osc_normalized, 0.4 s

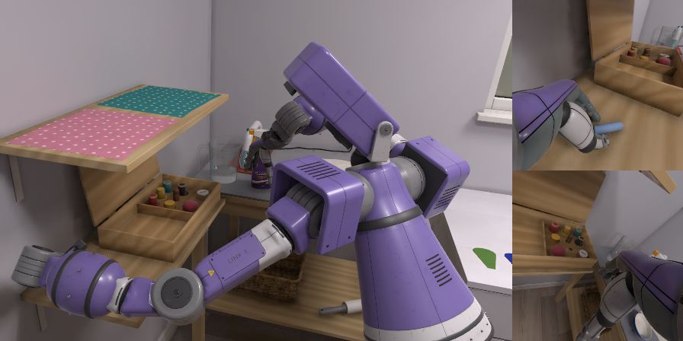R 413 76 183, 0 0 -100, 100 0 0, 96, tips 15 -12 123, 21 106 124, 4 106 125, -13 107 122. L 404 547 15, -5 -62 -79, -100 8 0, 14, tips 15 -26 125, 15 -68 125, 6 -43 73, -10 -40 66. Base. Camera -469 758 676, 73 -56 -40, -58 -81 6

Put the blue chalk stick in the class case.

[0.000, 0.000, 0.000, 0.000, 0.000, 0.000, -1.00, 0.000, 0.000, 0.000, 0.000, 0.000, 0.000, 0.000, 0.000, 0.000, 0.000, 0.000, 0.000, 0.000, 0.000, 0.039, 0.009, 0.010, 0.000, 0.70, 0.000, 0.000, 0.000, 0.000, 0.000, 0.000, 0.000, 0.000, 0.000, 0.000, 0.000, 0.000, 0.000, 0.000, 0.000]
